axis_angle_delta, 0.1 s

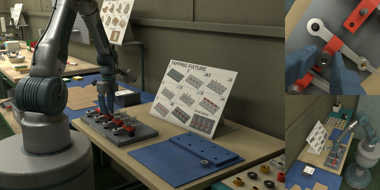R 436 242 66, -1 1 -100, 96 27 0, 26. Base. Camera -344 -984 560, 60 75 -28, 78 -63 -3

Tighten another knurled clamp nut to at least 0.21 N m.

position: 0.0 -0.7 0.0; rotation: -0.02 0.00 -1.00 30.5; gripper: 0.0
base: 0.0 0.0 0.0
